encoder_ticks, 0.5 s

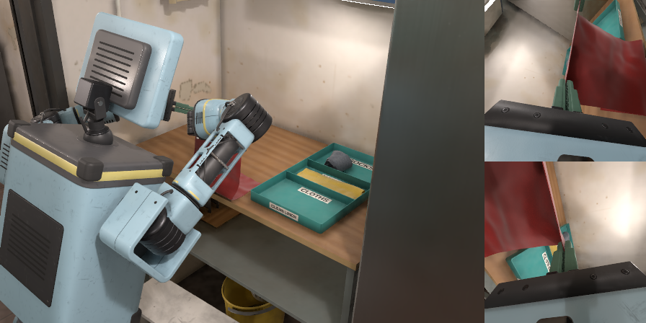R joints 144 6 -120 99 -131 64 21, 616 19 260, 91 6 -41, 41 0 91, 2. L joints 89 61 -59 94 -60 34 -114, 630 253 254, 61 -75 -24, -36 0 -93, 3. Torso joints 457. Base. Camera -540 -1016 969, 66 58 -47, 66 -75 0
3685,2115,685,3172,554,2780,2283,2,3058,2738,1378,3112,1370,2436,748,3,457,0,0,2048

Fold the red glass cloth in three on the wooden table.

3621,2099,658,3097,503,2742,2282,0,3036,2674,1376,3008,1408,2443,648,4,456,0,0,2048
